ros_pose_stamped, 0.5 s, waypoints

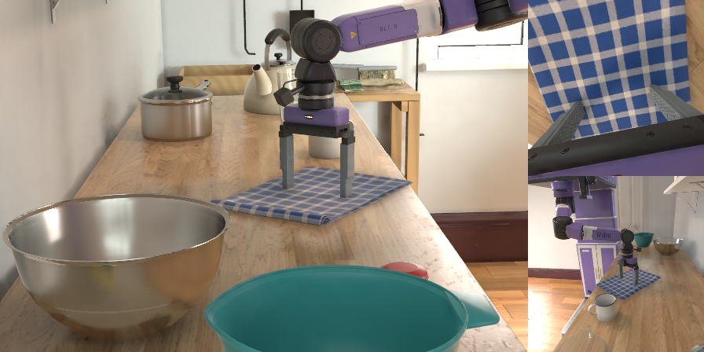R 586 484 15, 0 0 -100, 58 81 0, 110. Camera -946 603 424, 97 -2 -25, -2 -100 -2
pose: {position: {x: 0.5861, y: 0.4838, z: 0.0154}, orientation: {x: -0.307, y: -0.952, z: 0.001, w: 0.001}}
gripper: {position: 0.1099}

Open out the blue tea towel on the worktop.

pose: {position: {x: 0.6388, y: 0.4398, z: 0.0129}, orientation: {x: -0.026, y: -1.000, z: 0.000, w: 0.000}}
gripper: {position: 0.1100}
